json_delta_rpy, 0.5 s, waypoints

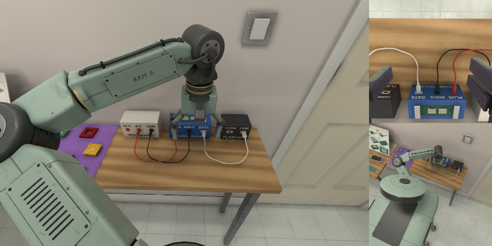R 594 -35 164, 0 0 -100, 3 100 0, 110. Base. Head 0 41. Camera 240 0 516, 75 0 -66, 0 -100 0

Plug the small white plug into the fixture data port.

{"arm": {"position": {"x": -53.4, "y": 21.0, "z": 19.5}, "rotation": {"roll": 0.1, "pitch": 0.4, "yaw": 0.0}, "grip": 1.00}, "base": {"forward": 0.0, "left": 0.1, "turn_left": 0.0}, "head": {"pan": -0.1, "tilt": 0.0}}
